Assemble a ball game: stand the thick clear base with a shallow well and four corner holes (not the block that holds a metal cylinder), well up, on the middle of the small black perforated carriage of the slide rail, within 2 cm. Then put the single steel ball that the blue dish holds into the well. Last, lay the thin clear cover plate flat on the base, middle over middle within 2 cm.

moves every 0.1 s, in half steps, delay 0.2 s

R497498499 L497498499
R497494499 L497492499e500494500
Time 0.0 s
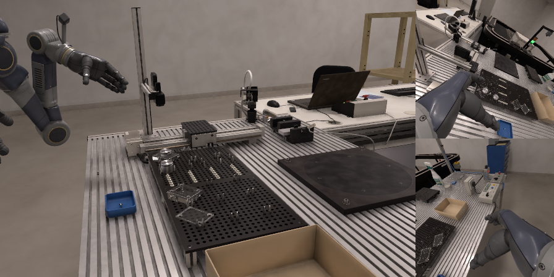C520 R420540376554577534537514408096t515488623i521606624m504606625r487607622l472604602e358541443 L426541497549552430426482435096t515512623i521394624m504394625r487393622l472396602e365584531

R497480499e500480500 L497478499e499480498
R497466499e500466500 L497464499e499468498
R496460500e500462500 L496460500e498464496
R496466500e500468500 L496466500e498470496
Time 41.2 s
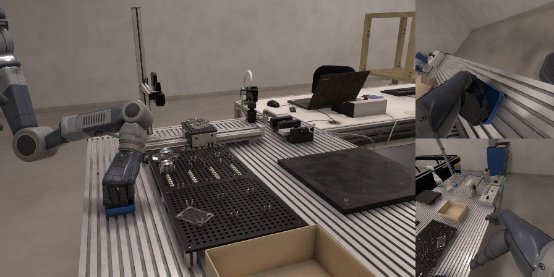C520 R420531376554577534537514408096t515488623i521606624m504606625r487607622l472604602e358532443 L441609439499600498525503597002t517465606i518441608m507456574r490460566l479461559e379577473

L498506501t500503500i500501500
Lt500501499i500502499m500500499r500500499l500500499
L498506501502500499500t500499498i500502498m500500497r500500497l501500497
Lt500497499i500503499
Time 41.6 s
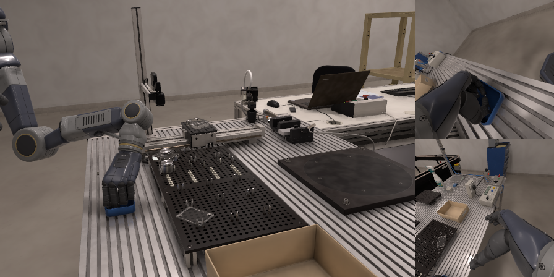C520 R419531376554577534537514408096t515488623i521606624m504606625r487607622l472604602e358532443 L441609439499600497525503597000t518463606i519444608m507456574r490460566l479461559e380577473

Lm500500497r500500497
Lm500500497r500500497l500500497
hold
Lm500500497r500500497
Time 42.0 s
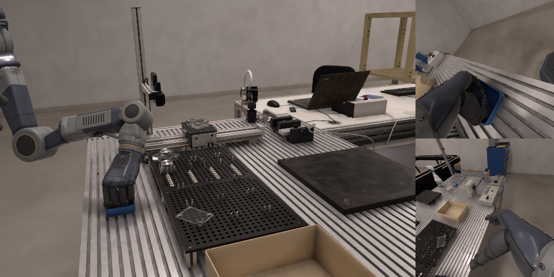C520 R420531376554577534537514408096t515488623i521606624m504606625r487607622l472604602e358532443 L441609439500600498525502597000t518463605i519445606m507456570r490460563l479461556e379577473

Lm500500497l501499498
hold
Lm500500497r500499498l500499499
hold
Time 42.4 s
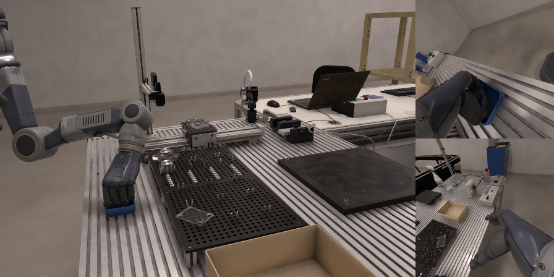C520 R420531376554577534537514408096t515488623i521606624m504606625r487607622l472604602e358532443 L441609439500600498525502597000t518463605i519445606m507456566r490460559l479460553e379577473

hold
L496502502i500502500m500499500r500498499l500499499
L496500502
L496498502
L498496501
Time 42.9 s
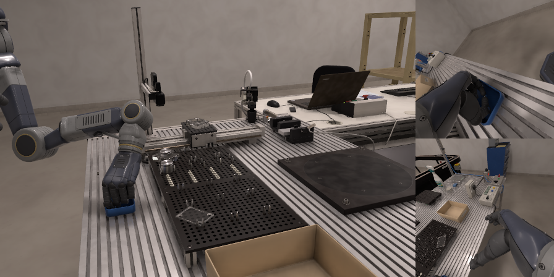C520 R420531376554577534537514408096t515488623i521606624m504606625r487607622l472604602e358532443 L441609439500600498525502597000t517463605i519445607m507456564r490459558l478460553e379577473

L498496501t501497499i501503499
L498494501t501498500l501500501
L497494499i500501500m500501502r500501502
L497494499l500501502
